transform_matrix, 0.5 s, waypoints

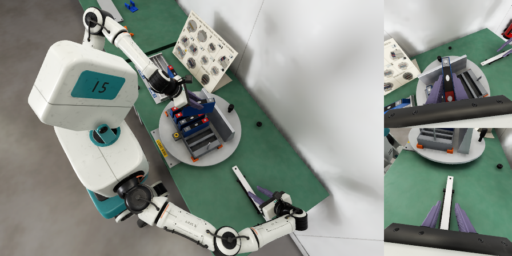R 495 -477 72, 7 57 -82, 99 -11 0, 44. L 469 -25 292, 58 -25 -77, -40 -92 0, 27. Base. Camera 106 -384 1096, 30 31 -90, 81 -59 6
right matrix: 0.091 0.994 0.068 0.495 0.812 -0.113 0.573 -0.477 0.577 0.003 -0.817 0.072; gripper: 0.044
left matrix: 0.707 -0.402 0.582 0.469 -0.312 -0.915 -0.254 -0.025 0.635 -0.003 -0.773 0.292; gripper: 0.027
base: 0.000 0.000 0.000

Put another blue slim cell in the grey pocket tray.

right matrix: 0.090 0.994 0.068 0.495 0.811 -0.113 0.573 -0.477 0.577 0.004 -0.816 0.072
left matrix: 0.761 -0.150 0.631 0.442 -0.111 -0.989 -0.100 -0.091 0.639 0.006 -0.769 0.269; gripper: 0.000
